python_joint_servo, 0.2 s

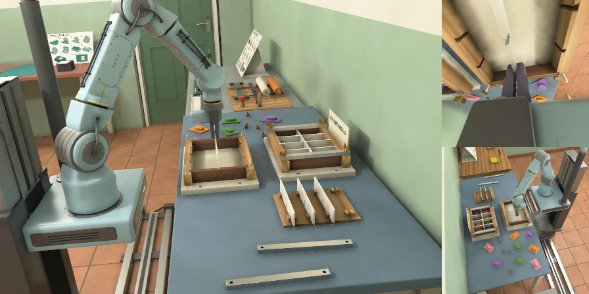R joints -43 28 -12 116 -2 43 104, 432 247 105, 0 0 -100, -100 1 0, 3. Torso joints 531. Base. Camera 409 -1046 603, 3 92 -39, 100 -6 -7
arm.servo_j([-0.755, 0.491, -0.216, 2.021, -0.032, 0.749, 1.816])
arm.gripper.move(0.003)
torso.move(0.531)
base.move(0.000, 0.000, 0.000)

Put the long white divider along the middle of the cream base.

arm.servo_j([-0.753, 0.497, -0.214, 2.024, -0.027, 0.740, 1.815])
arm.gripper.move(0.000)
